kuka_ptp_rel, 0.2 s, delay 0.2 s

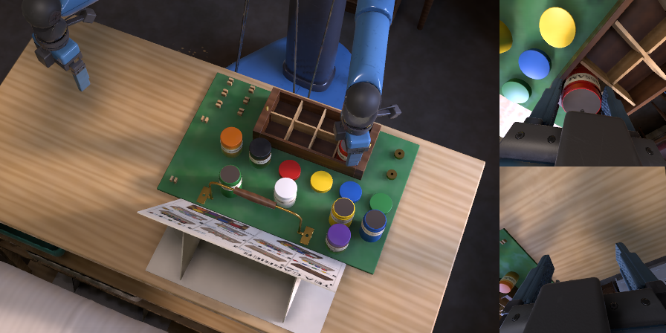R joints 9 31 79 0 -109 2, 602 -302 234, 0 0 -100, -20 -98 0, 94. L joints 18 -4 98 0 -94 -73, 393 319 76, 0 0 -100, -81 -58 0, 60. Torso joints 815. Base. Camera 1191 489 1614, -38 -21 -90, -48 88 0

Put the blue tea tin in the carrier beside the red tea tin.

L: PTP_REL {A1 0.16, A2 0.30, A3 5.20, A4 0.00, A5 -5.48, A6 -0.16}
L: GRIP(63.9)
